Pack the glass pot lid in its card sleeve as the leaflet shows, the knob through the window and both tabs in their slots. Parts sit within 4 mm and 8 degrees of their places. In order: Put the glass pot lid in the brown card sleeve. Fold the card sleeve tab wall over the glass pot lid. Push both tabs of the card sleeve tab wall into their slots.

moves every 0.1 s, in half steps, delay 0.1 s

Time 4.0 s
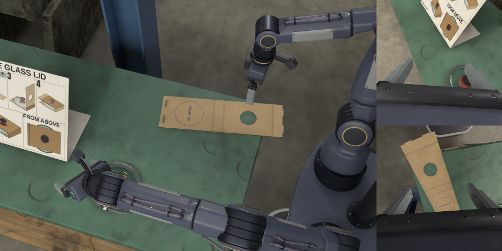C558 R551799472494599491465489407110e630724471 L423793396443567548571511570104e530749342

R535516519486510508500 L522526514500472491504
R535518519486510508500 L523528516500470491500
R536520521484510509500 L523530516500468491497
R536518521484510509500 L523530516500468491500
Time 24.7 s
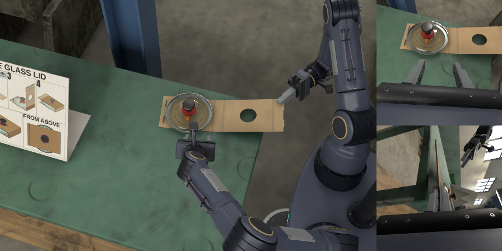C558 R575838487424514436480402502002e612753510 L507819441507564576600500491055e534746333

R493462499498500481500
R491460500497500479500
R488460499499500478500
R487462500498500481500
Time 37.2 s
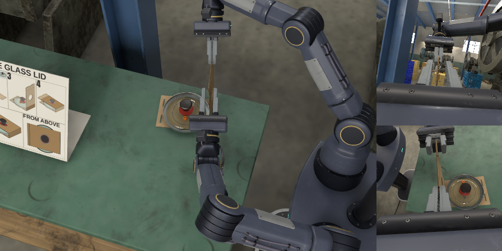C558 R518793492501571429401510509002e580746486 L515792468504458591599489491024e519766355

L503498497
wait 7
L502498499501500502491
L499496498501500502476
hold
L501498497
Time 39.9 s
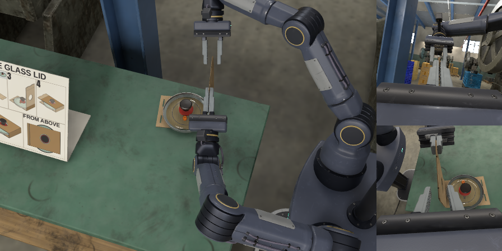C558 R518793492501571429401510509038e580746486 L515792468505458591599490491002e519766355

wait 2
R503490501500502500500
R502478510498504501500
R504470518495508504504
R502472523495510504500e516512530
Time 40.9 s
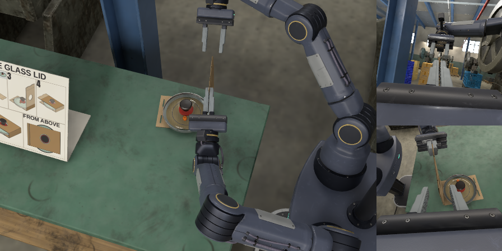C558 R517787500490567426402507519048e583749492 L515792468505458591599490491002e519766355

R474528540493518508507
R471534542491520509500
R469538538491520509507
R468542536491522509500
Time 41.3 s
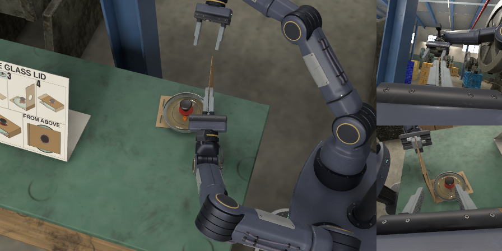C558 R512792509477561424405504532061e581756498 L515792468504458591599490491002e519766355

R469538529491522509505
R472536526491520509500
R473538523491520509505
R474538521491520509500
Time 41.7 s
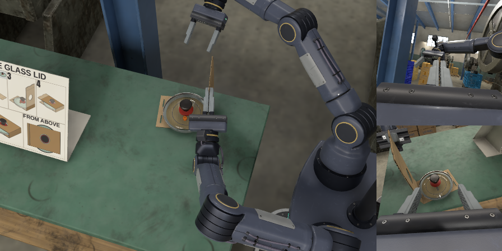C558 R505802516462553424411501546073e581764503 L515792468504458591599490491002e519766355

R473538519491520509505
R474538516492520506500
R478538514492518506503
R481534511493516508500
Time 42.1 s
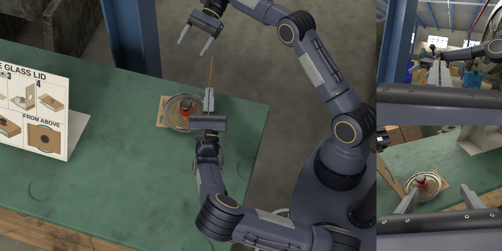C558 R499811521448545428419500559083e581768506 L515792468504458591599490491002e519766355

R483532510494514507500
R484526507495512504500
R488518503497510503500
R496508500
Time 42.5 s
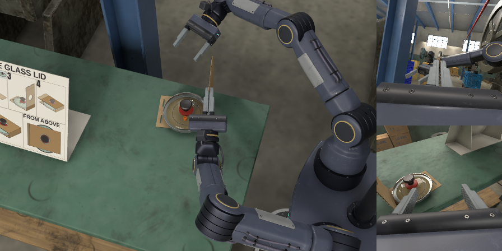C558 R494818524439539431426500567086e581772508 L515792468504458591599490491002e519766355

R502498499500502500505
hold
R501498497500500500500
hold
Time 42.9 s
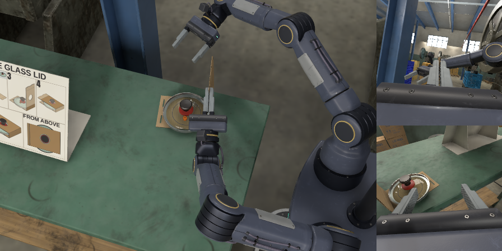C558 R494819524436538433427500569086e582772509 L515792468504458591599490491002e519766355

R501498497500500500505
R503498497500500500497
R503498497
hold
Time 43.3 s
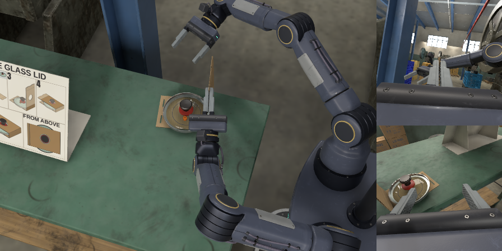C558 R494819524437538433427500569091e581773509 L515792468504458591599490491002e519766355

hold
hold
L490498498500500491500
L476500500500500485500
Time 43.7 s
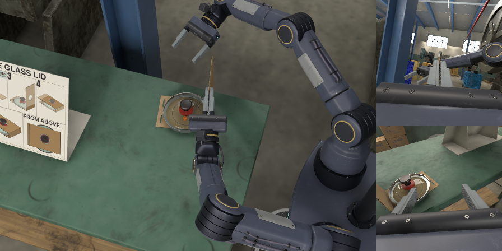C558 R494819524437538433427500569088e581773509 L515792468504458591599489491002e519766355

L467502500500500480500
L465504501498500477500
L463506501498500477500
L463508501498500477500
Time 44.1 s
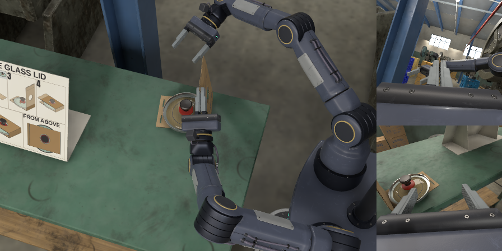C558 R494819524437538433427500569088e581773509 L507793469498460591596474490002e518767354

L465510501497500475500
L465512501497500475500
L465514501498500477500
L465516501498498477500
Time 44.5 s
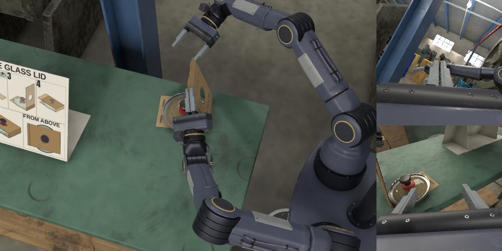C558 R494819524437538433427500569088e581773509 L498795470490462592589455491002e517770354

L467516500498498477500
L470518501497500475500
L471518500497500475500
L473520499497500475500
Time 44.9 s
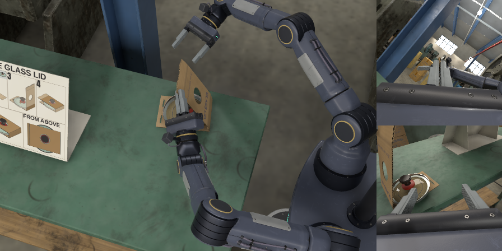C558 R494819524437538433427500569088e581773509 L491798471484466593580441492002e516772354

L476520500496500473500
L478520499496500473500
L478522499496500473500
L478524501497500475500
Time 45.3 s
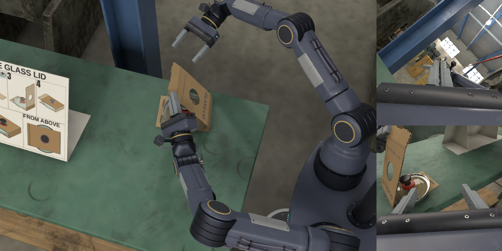C558 R494819524437538433427500569088e581773509 L485802471478472593567426493002e516774354

L480524500497500475500
L482524499496500473500
L479520498496500473500
L481522498496500473500
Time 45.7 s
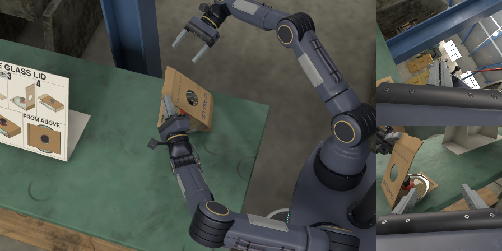C558 R494819524437538433427500569088e582773509 L480807472473478594552414495002e515776354

L481524498496500473500
L484524499497500475500
L488522499498500477500
L493516499498500477500
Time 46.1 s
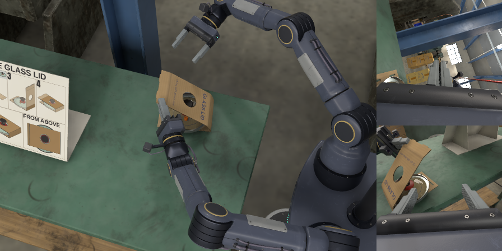C558 R494819524437538433427500569088e582773509 L476813472470486594534406497002e514778354

L495514498498500477500
L495512498497500479500
L495514498497500479500
L495514498497500479500
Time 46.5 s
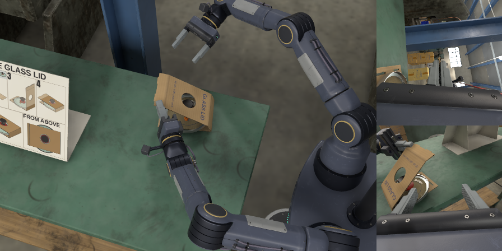C558 R494819524437538433427500569088e582773509 L474816472468492594518402498002e514778354

L495514498498500477500
L495514498498500477500
L497512497498500481500
L499508498498500486500
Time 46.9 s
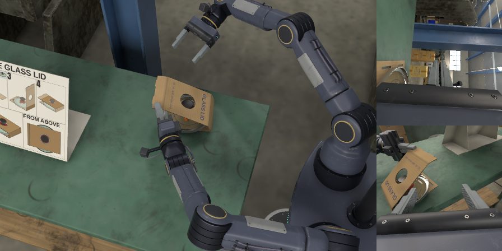C558 R494819524437538433427500569088e582773509 L473820472467499594502400500002e514779354

L501502497
hold
hold
R514498492503500497492
R528500485506502495482
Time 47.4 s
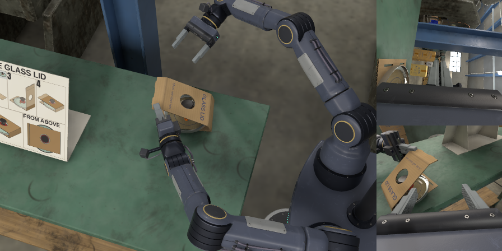C558 R494819524437538433427500569088e582773509 L472821472467501594497400500002e514779353

R537498481509502491500
R539500480510502489479
R540500477510504489500
R543502474512504488489
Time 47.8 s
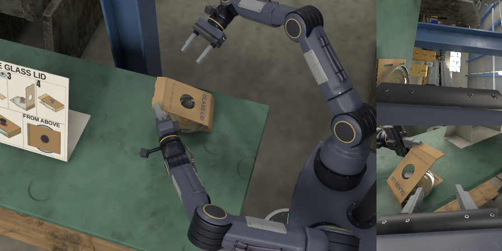C558 R500820521438546436429501570058e586762506 L472821472467501594497400500002e514779353

R543502469511504486500
R544502467513502485489
R543500465513502485500
R542502466513504485491
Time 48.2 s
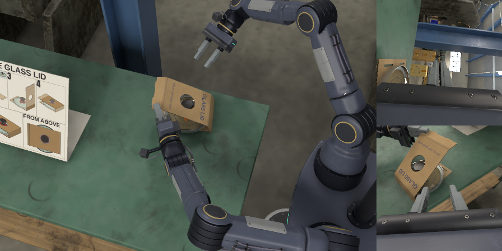C558 R510821515441557443431501572036e593749499 L472821472467501594497400500002e514779354

R538504463513504485500
R538506458515504484490
R538510454516504482500
R539516449516506482492
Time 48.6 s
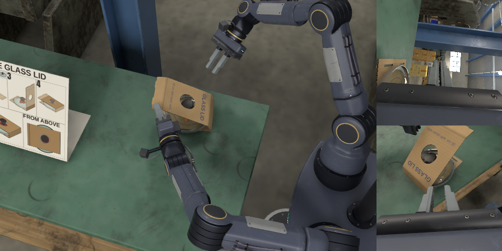C558 R518822507446569451433501575017e599739491 L472821472467501594497400500002e514779354

R534524445516506482500
R530528445516504482500
R526530446515504484500
R521532451511504486492
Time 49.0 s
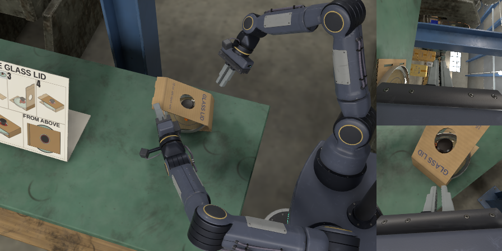C558 R526827496455581462437501577008e604732483 L472821472467501594497400500002e514779354

R513532457508502490500
R503532459506502493500
R498532466
R494532472502500499500
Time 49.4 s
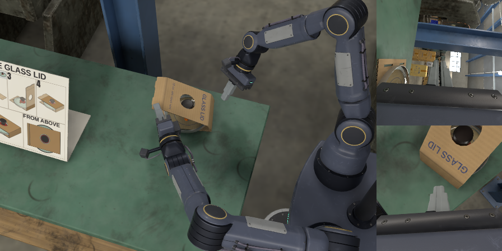C558 R528835487460586469439500579000e603730479 L472821472467501594497400500002e514779354

R491532476
R489530481
R487530486
R488524488
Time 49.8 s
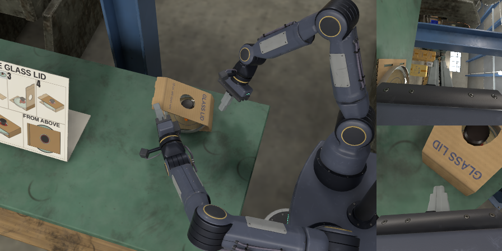C558 R526842481461587470439500579000e598732480 L472821472467501594497400500002e514779354

R494514492
hold
hold
hold
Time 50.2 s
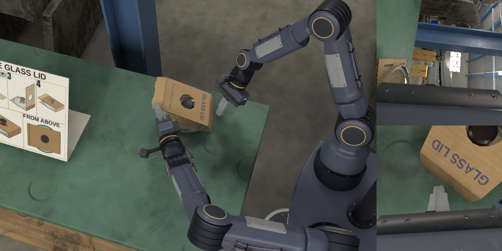C558 R524846480461587470439500579000e595734481 L472821472467501594497400500002e514779354

R502498499
hold
R503498501
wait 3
R495498498
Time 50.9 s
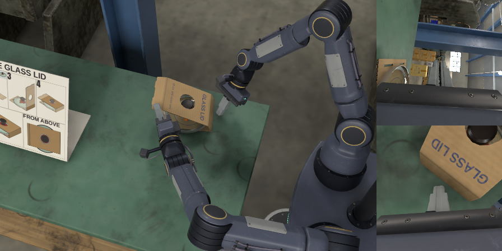C558 R525846480461587470439500579000e595734482 L472821472467501594497400500002e514779354

R490498498
R488498499
R490498498
R492498497
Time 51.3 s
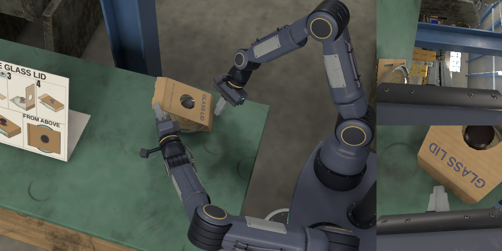C558 R522846480461587470439500579000e594735481 L472821472467501594497400500002e514779354

R493498499
R493500499
R495500498
R495500498
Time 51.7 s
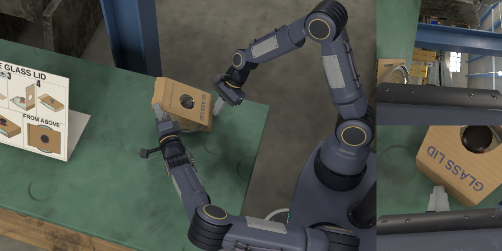C558 R521846480461587470439500579000e592735481 L472821472466501594497400500002e514779354

R495498498
R495498498
R495498498
hold
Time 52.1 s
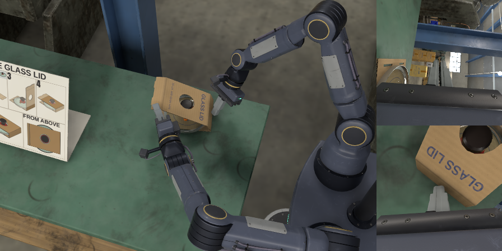C558 R520846480461587470439500579000e592735481 L472821472466501594497400500002e514779354

hold
R503498497502504499500
R508498494504510494500
R514498492505514491500
R516500493506516489500
